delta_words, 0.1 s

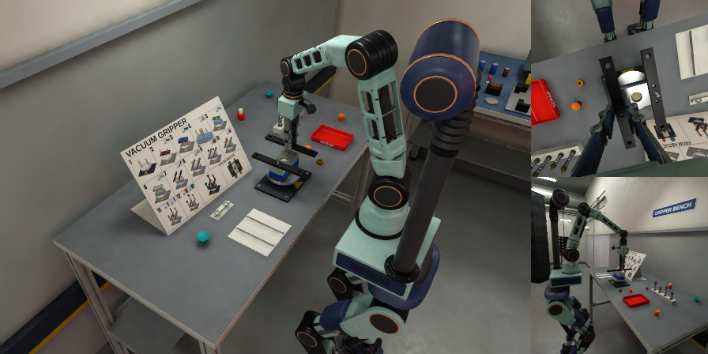R 88 848 1171, 0 100 0, -53 0 -85, 23. Base. Camera 1857, 0 65 76, 100 0 0

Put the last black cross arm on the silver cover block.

R down 3 near 1 close 23 B500500500
